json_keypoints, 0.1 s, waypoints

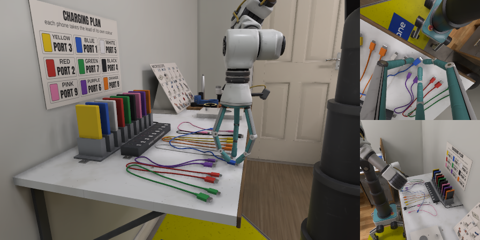R 260 -50 25, 1 0 -100, 0 100 0, 24, tips 0 -26 200, 13 8 201, -12 7 199. Base. Camera 214 562 286, 30 -92 -25, -95 -30 -2
{"arm": {"points": [259.0, -50.9, 145.0, 260.3, -72.5, 24.9, 260.3, -28.3, 25.1], "thumb": [0.0, -25.8, 199.7], "index": [13.5, 8.4, 201.0], "middle": [-11.8, 7.2, 199.5]}, "base": [0.0, 0.0, 0.000]}

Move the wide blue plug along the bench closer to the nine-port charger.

{"arm": {"points": [259.4, -50.7, 151.7, 260.7, -71.7, 31.7, 260.8, -28.9, 31.8], "thumb": [0.0, -26.9, 199.7], "index": [11.9, 6.9, 199.8], "middle": [-11.8, 6.7, 199.5]}, "base": [-0.1, 0.2, 0.000]}
